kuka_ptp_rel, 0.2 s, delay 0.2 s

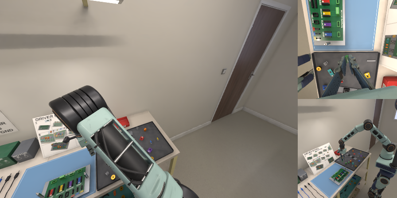R joints -37 42 -12 90 10 48 97, 512 263 112, 1 0 -100, 97 25 1, 11. Torso joints 441. Base. Camera 1 95 742, 78 -38 -51, -44 -90 0

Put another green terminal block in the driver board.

PTP_REL {A1 -3.39, A2 1.92, A3 -0.92, A4 -1.77, A5 1.36, A6 0.10, A7 7.63}
GRIP(0.0)
